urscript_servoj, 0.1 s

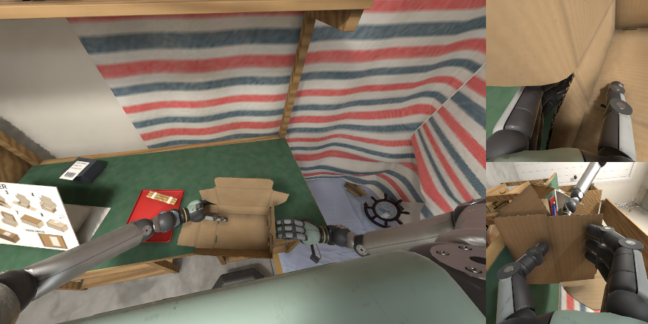R joints 38 68 -118 98 40 53 45, 291 -180 843, 22 98 0, 0 0 100, 55, tips 0 -37 145, 23 36 147, 0 36 147, -23 36 147. L joints 31 48 -79 92 -4 17 107, 478 38 782, 33 -88 -35, -92 -20 -35, 63, tips 0 76 145, 23 9 135, 0 -5 146, -23 -3 145. Torso joints 766. Base. Head -10 50. Camera 127 -14 1488, 63 -11 -77, -17 -99 0
servoj([0.6557, 1.1795, -2.0678, 1.7116, 0.6981, 0.9168, 0.7885]) # right
rq_move(144) # right
set_thumb([0.000, -0.037, 0.145]) # right
set_index([0.023, 0.036, 0.147]) # right
set_middle([0.000, 0.036, 0.147]) # right
set_ring([-0.023, 0.036, 0.147]) # right
servoj([0.5436, 0.8303, -1.3861, 1.6140, -0.0746, 0.2990, 1.8644]) # left
rq_move(127) # left
set_thumb([0.000, 0.076, 0.145]) # left
set_index([0.023, 0.009, 0.135]) # left
set_middle([0.000, -0.005, 0.146]) # left
set_ring([-0.023, -0.003, 0.145]) # left
set_torso([0.766])
set_base([0.000, 0.000, 0.0000])
set_head([-0.1733, 0.8729])

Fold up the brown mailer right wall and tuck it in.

servoj([0.7746, 1.2346, -2.1274, 1.8293, 0.5293, 0.7900, 0.6947]) # right
rq_move(143) # right
set_ring([-0.023, 0.035, 0.147]) # right
servoj([0.5280, 0.8236, -1.3946, 1.6037, -0.0442, 0.2863, 1.8169]) # left
set_thumb([0.000, 0.077, 0.145]) # left
set_index([0.023, 0.012, 0.132]) # left
set_middle([0.000, -0.004, 0.146]) # left
